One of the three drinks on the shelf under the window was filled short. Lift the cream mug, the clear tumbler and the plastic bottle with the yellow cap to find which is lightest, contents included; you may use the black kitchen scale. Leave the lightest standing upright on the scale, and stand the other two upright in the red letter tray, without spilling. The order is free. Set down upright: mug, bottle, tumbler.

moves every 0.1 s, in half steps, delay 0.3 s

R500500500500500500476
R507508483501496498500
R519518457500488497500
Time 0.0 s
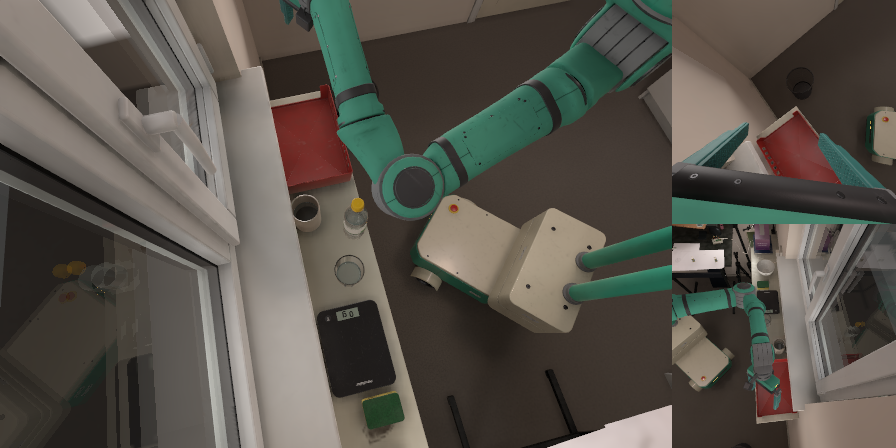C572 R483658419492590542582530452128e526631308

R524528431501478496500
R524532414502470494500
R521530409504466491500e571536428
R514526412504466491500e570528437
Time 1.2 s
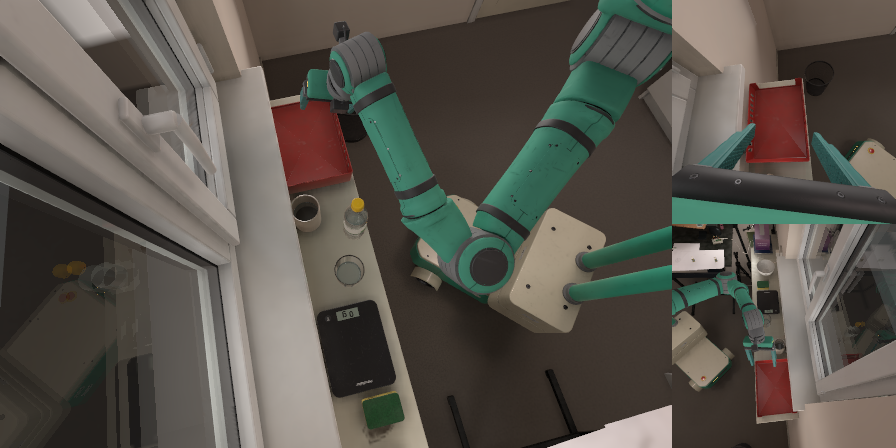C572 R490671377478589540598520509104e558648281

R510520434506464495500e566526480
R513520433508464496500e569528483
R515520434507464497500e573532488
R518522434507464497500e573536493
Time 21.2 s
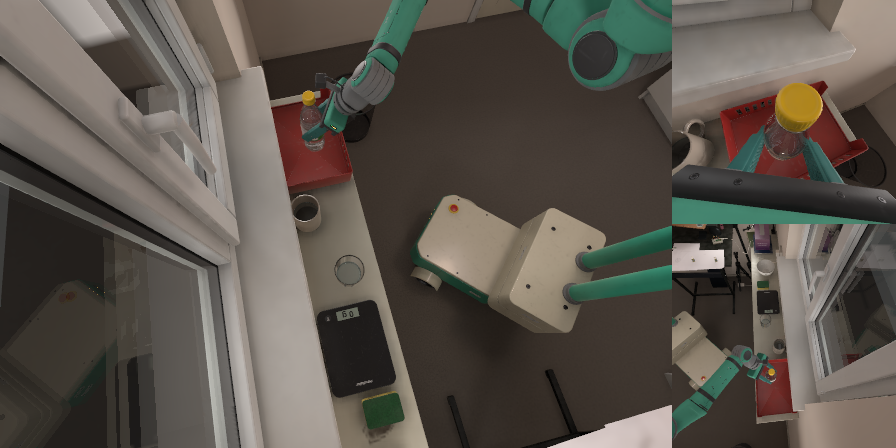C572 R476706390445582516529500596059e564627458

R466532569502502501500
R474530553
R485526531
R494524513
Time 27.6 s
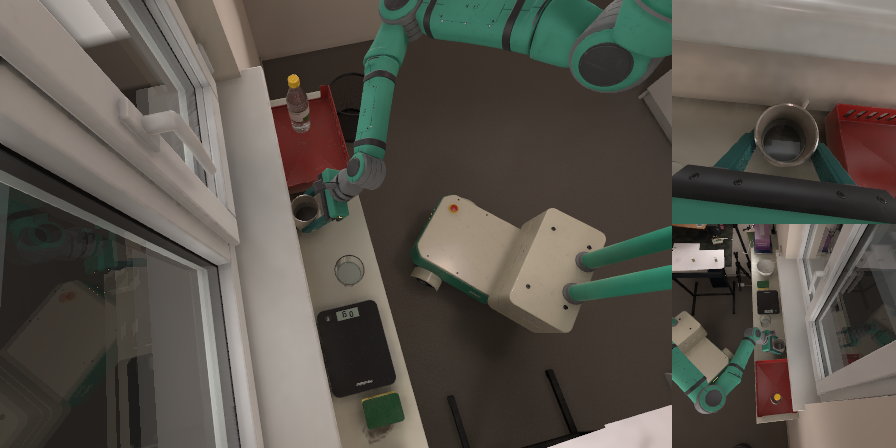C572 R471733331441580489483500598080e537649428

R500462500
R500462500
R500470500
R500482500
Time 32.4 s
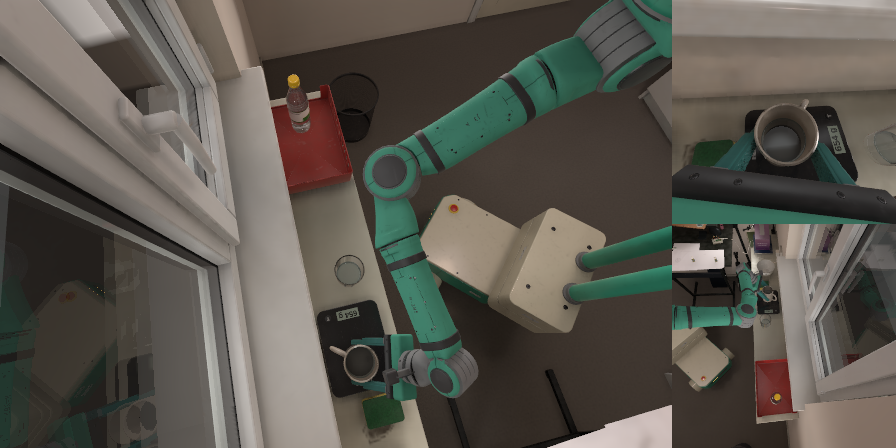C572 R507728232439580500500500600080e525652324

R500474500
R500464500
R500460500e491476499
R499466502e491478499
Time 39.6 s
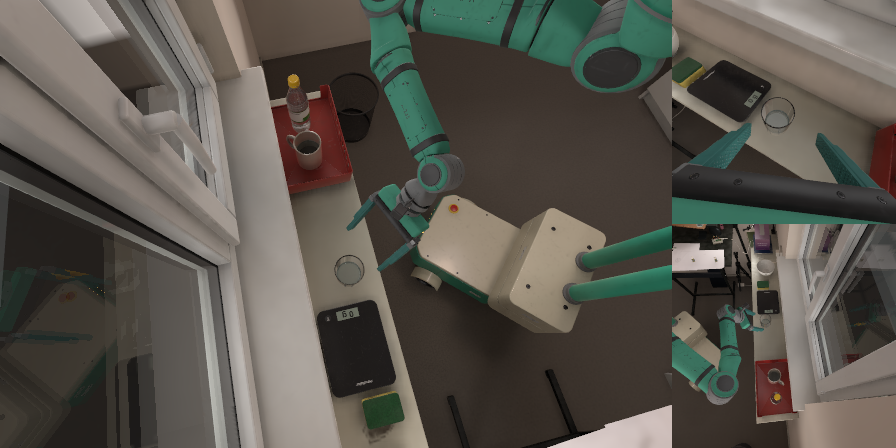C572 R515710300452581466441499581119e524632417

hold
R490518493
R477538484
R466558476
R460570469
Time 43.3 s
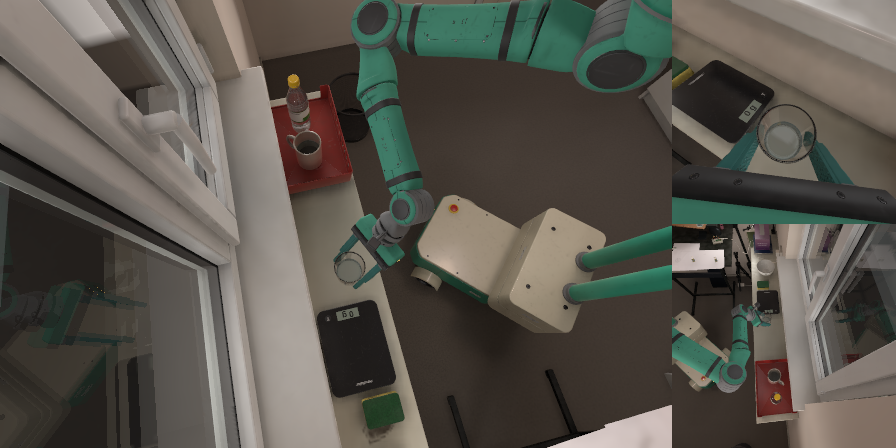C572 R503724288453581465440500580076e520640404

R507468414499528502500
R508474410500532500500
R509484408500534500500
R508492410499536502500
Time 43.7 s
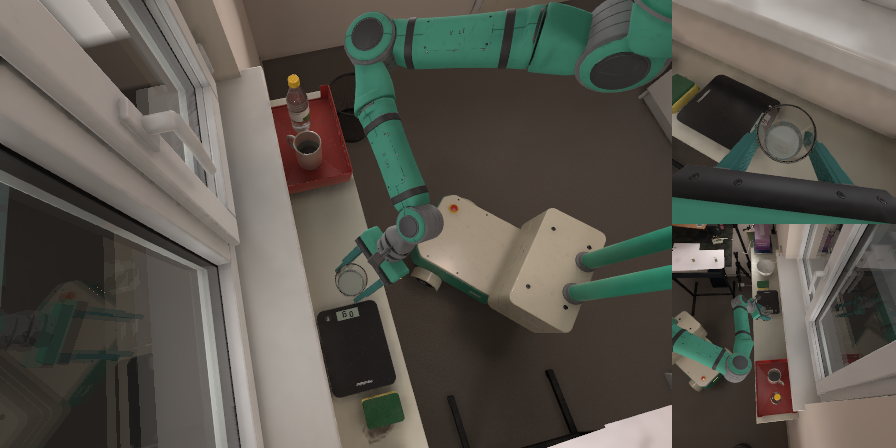C572 R503718277450581470448500586076e516641391

R511502409499534502500
R510512407499532502500
R509522411499530502500
R508532420499524502500
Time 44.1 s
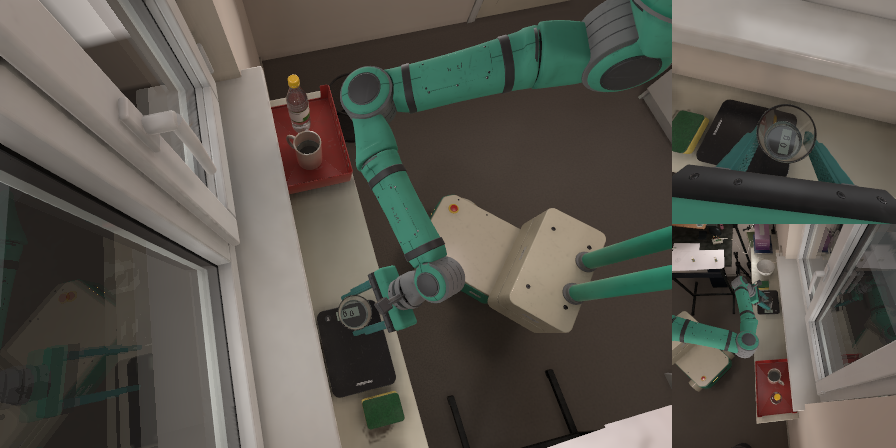C572 R505714258444581483472500596076e514647361

R506538436499514502500
R505538455
R502532477
R499526492
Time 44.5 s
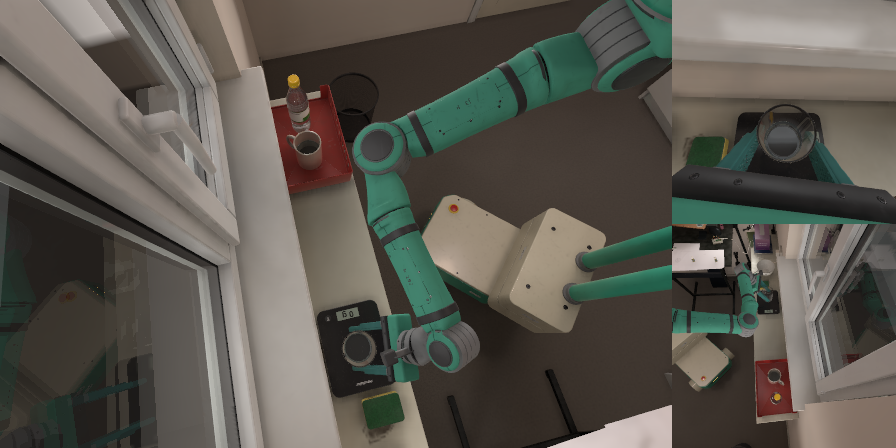C572 R507719239442581497494500600076e521653334

R498518499
R500512500
hold
R499502502500500500514
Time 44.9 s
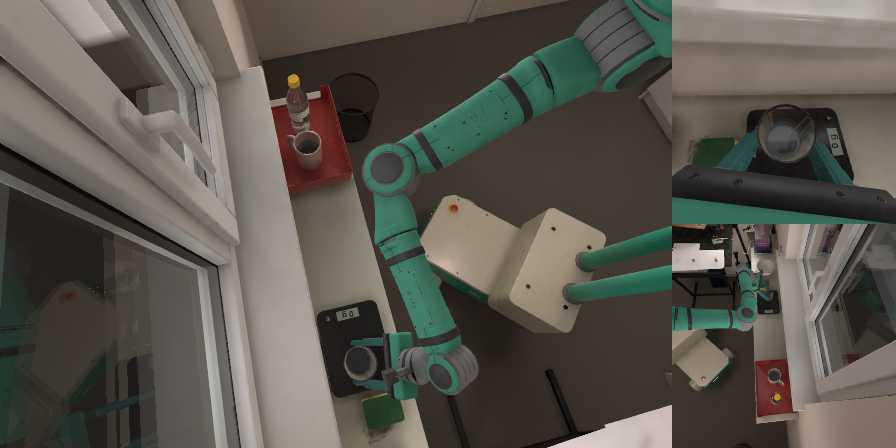C572 R508727232441581498496500600076e525656327

R499500502500502500513
hold
hold
hold
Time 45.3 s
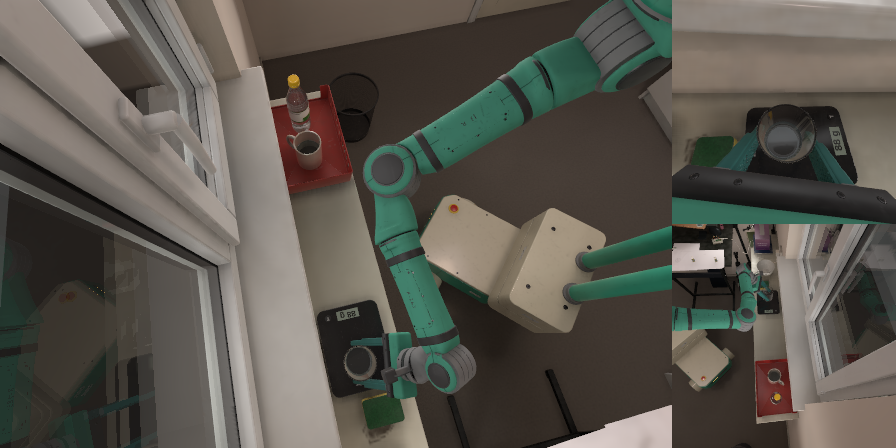C572 R508729232441581497496500600082e525657327

hold
R510486500
R522470501
R536450501
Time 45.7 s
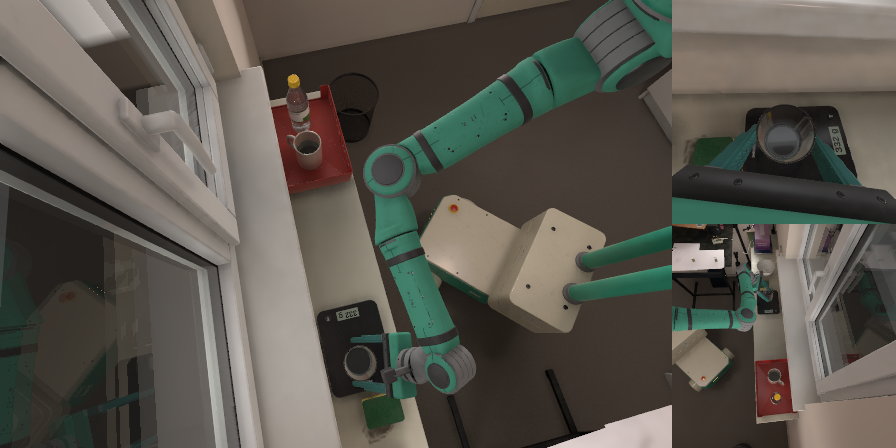C572 R507729233441581498497500600089e525657327

R548436502500500500539
R555428502e494470484
R553424501e490450476
R550426502e485428470
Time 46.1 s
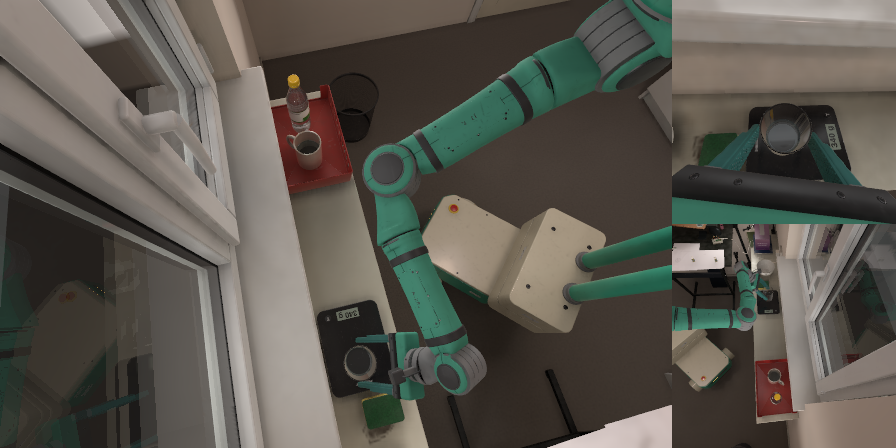C572 R512723233441581498496500600089e525655326

R547434504e486416468
R538448502e490422473
R528462503e493438478
R514480500e497464488
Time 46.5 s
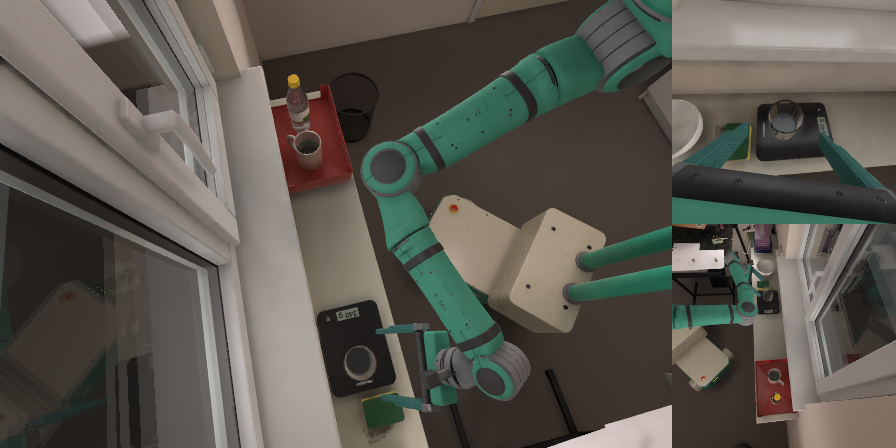C572 R523707233441581497496501600128e523645322

R504492501
hold
hold
hold
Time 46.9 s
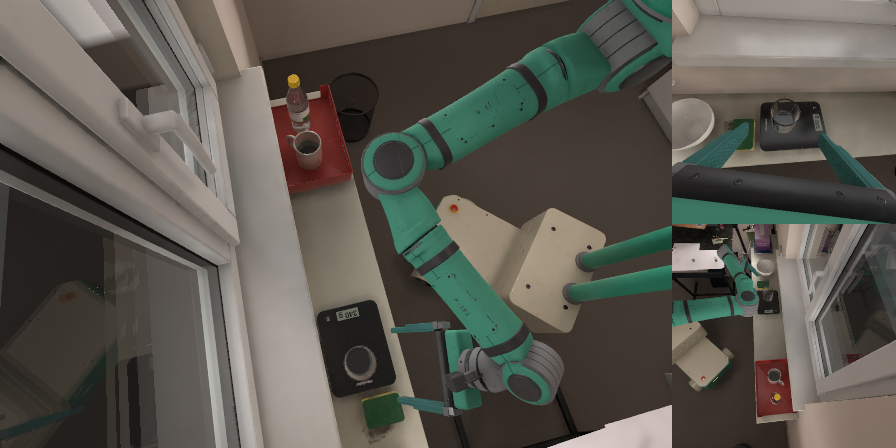C572 R529698233441581497496501600128e521632317

hold
hold
hold
R500500500
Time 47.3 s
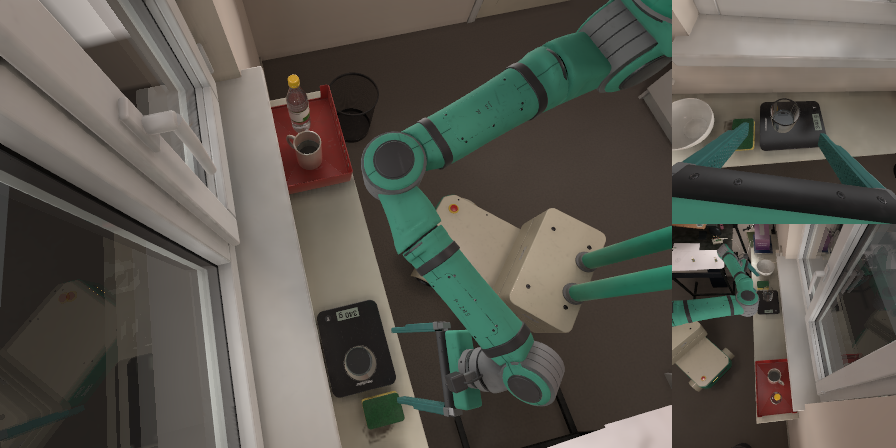C572 R529698233441581498496500600128e521632317

hold
hold
hold
hold
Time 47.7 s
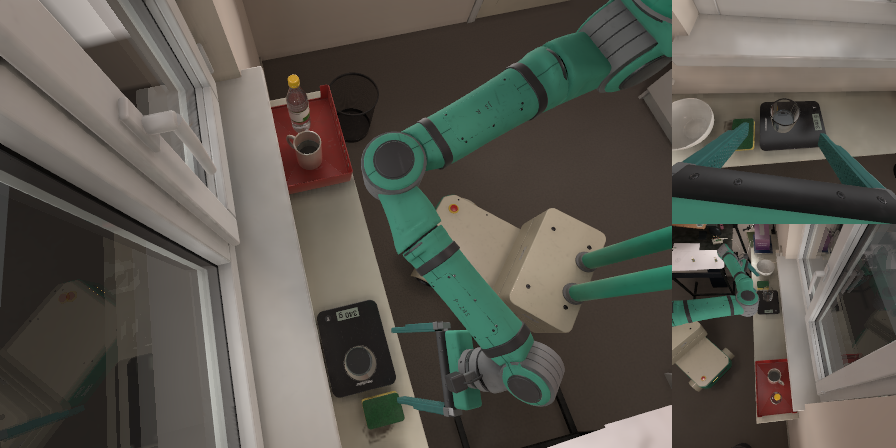C572 R529698233441581498497500600128e521632317

hold
hold
hold
hold
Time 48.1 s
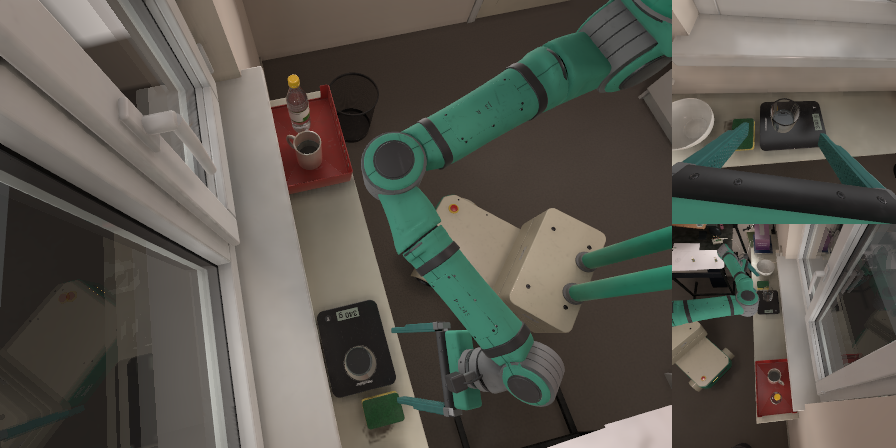C572 R529698233441581498496500600128e521632317

hold
hold
hold
hold
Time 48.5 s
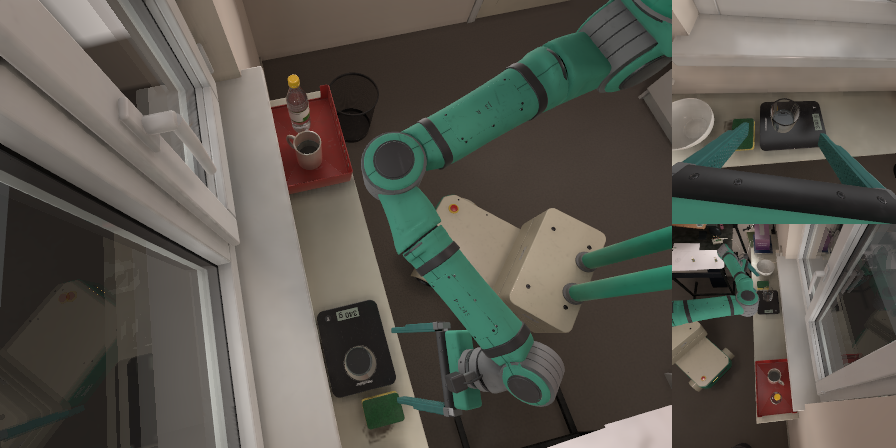C572 R529698233441581498496500600128e521632317

done
